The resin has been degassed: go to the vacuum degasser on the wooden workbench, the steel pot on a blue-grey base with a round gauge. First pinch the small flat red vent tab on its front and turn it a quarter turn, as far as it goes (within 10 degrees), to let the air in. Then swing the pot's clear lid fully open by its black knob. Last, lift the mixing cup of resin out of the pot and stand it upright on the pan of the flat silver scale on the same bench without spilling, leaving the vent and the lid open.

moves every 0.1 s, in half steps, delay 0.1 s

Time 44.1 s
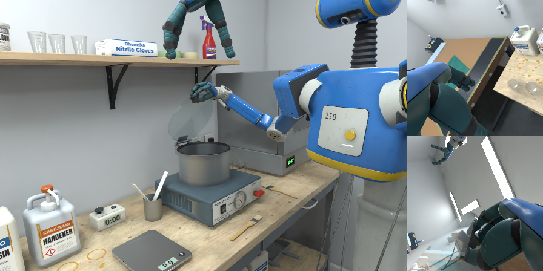C512 R486516544425538446500418442018t515529624i523566625m504560624e589559569 L499485376500600500592500538096t515512623i521394624m504394625e587469342

R480484523488500486500t505531487i497477491m501496498
R480484523488502486500
R478486524485502486500
R478486524485500486500
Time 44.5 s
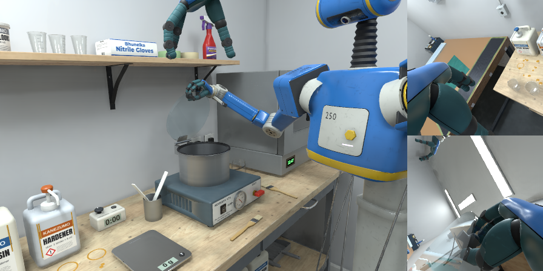C512 R482515548428540444492415449018t515530624i522566625m504560624e585556571 L500485376500600500592500538096t515512623i521394624m504394625e587469342

R478488524487500488500
R477490525487502488500
R477490525485502486500
R478492524485500486500
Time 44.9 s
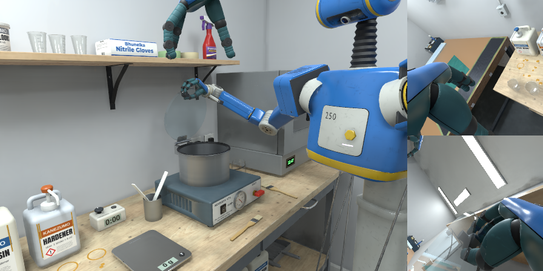C512 R476513553432542439483411458018t515530624i522566625m504560624e580552572 L500485376500600500592500538096t515512623i521394624m504394625e587469342

R478494524487500488500e469492498
R478496524488502486500e468494496
R480496523490502488500e473490500
R484498519491502489500e481486503
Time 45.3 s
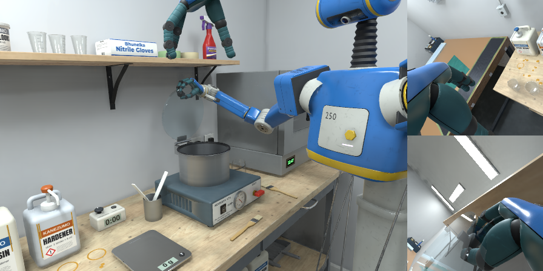C512 R472513558436542436476410464018t515530624i522567625m504560624e575550572 L499485376500600500592500538096t515512623i521394624m504394625e587469342

R489498515491502492500e487488503
R494496511495500494500
R497496505497500497500
R501496502
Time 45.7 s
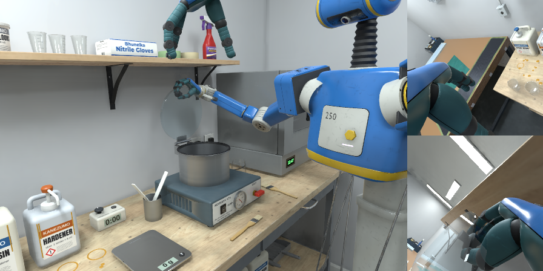C512 R469514560437542435472409468018t515530624i522567625m504560624e572548572 L500485376500600500592500538096t515512623i521394624m504394625e587469342

Rt506530488i498475490m501497499
hold
hold
R503496500499500498500
R500496503497500497500
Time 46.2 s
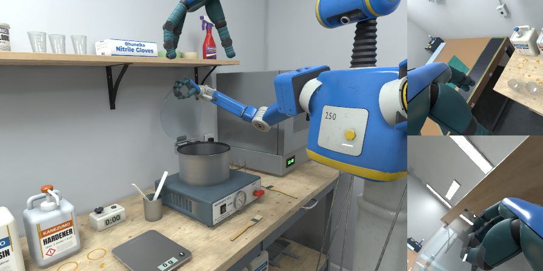C512 R469514560437542435472409468018t516530624i524566625m504560624e573548572 L500485376500600500592500538096t515512623i521394624m504394625e587469342

R497498505496500495500
R495498507496500495500
R494498508496500495500
R495498507496502495500
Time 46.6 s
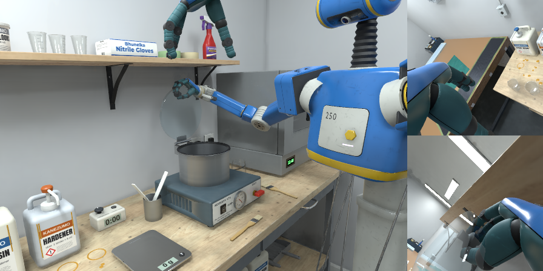C512 R468514561439542433469409471018t516530624i524566625m504560624e571547572 L500485376500600500592500538096t515512623i521394624m504394625e587469342

R495498507496502495500
R495498507496500495500
R495498507495500497500e481504493
R495498507495500497500t506529488i496474489e478508490
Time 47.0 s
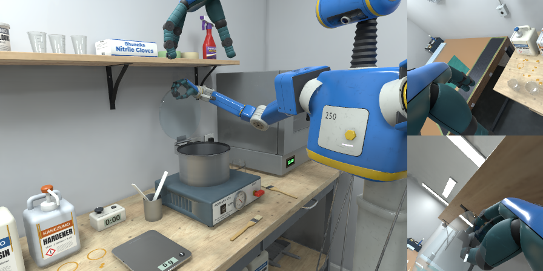C512 R466514563440542432466410474018t516530624i524566625m504560624e569547572 L500485376500600500592500538096t515512623i521394624m504394625e587469342

R495498507496500495500e479504491
R495498507497500497500e485496497
R495498507496500495500
R495498507496500495500
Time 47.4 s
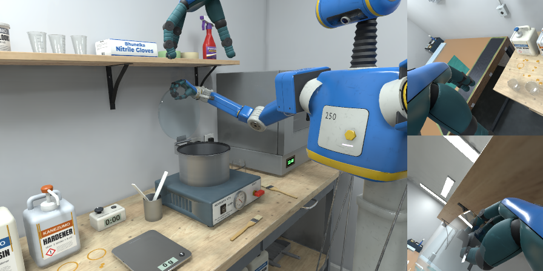C512 R464515565441542431464410476017t516531624i526565625m505560624e567547571 L500485376500600500592500538096t515512623i521394624m504394625e587469342

R495498507496500495500
R495498507497500497500
R495498507496500495500i494474488
R495498507496500495500
